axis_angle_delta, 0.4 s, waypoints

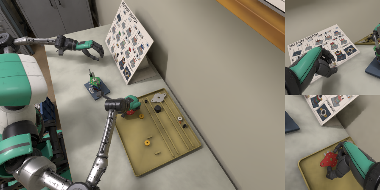R 597 -139 11, 0 0 -100, 87 49 0, 36, tips 16 12 112, 15 82 113, 7 43 74, -10 40 66, -21 39 59. L 569 224 78, 50 -43 -75, -75 22 -63, 20, tips 15 -30 124, 21 -64 125, 4 -65 125, -12 -65 122, -27 -67 109. Base. Camera 432 -577 806, 27 51 -82, 89 -45 2

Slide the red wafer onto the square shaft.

right position: 0.1 -0.1 -0.5; gripper: 3.6; thumb: 0.0 0.0 0.0; index: 0.0 0.0 0.0; middle: 0.0 0.0 0.0; ring: 0.0 0.0 0.0; little: 0.0 0.0 0.0
left gripper: 2.0; thumb: 0.0 0.0 0.0; index: 0.0 0.0 0.0; middle: 0.0 0.0 0.0; ring: 0.0 0.0 0.0
base: 0.0 0.0 0.0
